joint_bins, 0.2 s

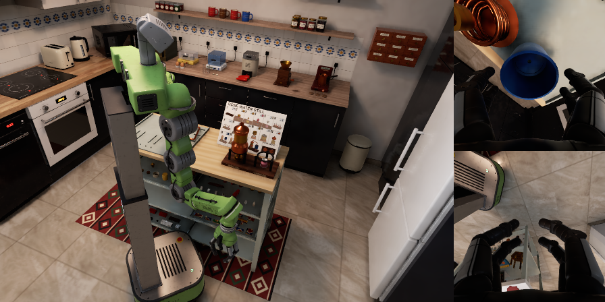R joints 71 -1 -6 124 106 156 104, 150 -498 71, -9 -4 -100, 43 -90 0, 31, tips 18 -24 147, 18 23 146, -18 24 147, -18 -24 146. L joints 68 35 28 32 142 110 80, 286 742 121, -1 10 -100, -100 -5 0, 115, tips 19 65 147, 18 -66 147, -18 -65 147, -18 65 147. Torso joints 810. Base. Camera -207 -1132 1109, 39 72 -58, 90 -44 6

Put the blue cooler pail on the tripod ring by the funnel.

128 128 128 128 128 128 128 62 128 128 128 128 128 128 128 128 128 128 128 128 128 131 119 126 133 117 134 233 128 128 128 128 128 128 128 128 128 128 128 128 128 128 128 128
